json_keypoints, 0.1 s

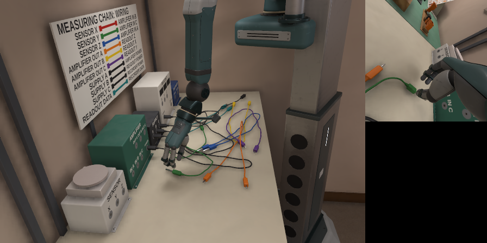R 154 520 61, 20 2 -98, -8 100 0, 25, tips 15 27 124, 24 66 125, 6 67 125. Base. Camera -395 1036 567, 62 -65 -44, -75 -66 -9
{"arm": {"points": [129.2, 518.0, 178.1, 155.6, 497.7, 60.6, 152.0, 542.1, 60.6], "thumb": [15.0, 26.9, 124.2], "index": [24.1, 66.2, 124.9], "middle": [6.0, 66.6, 125.3]}, "base": [0.0, 0.0, 0.000]}

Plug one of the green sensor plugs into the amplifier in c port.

{"arm": {"points": [129.1, 518.2, 173.8, 155.6, 497.4, 56.4, 151.9, 542.9, 56.4], "thumb": [15.1, 26.5, 124.3], "index": [24.2, 66.5, 125.0], "middle": [6.0, 66.8, 125.4]}, "base": [0.1, 0.0, 0.000]}
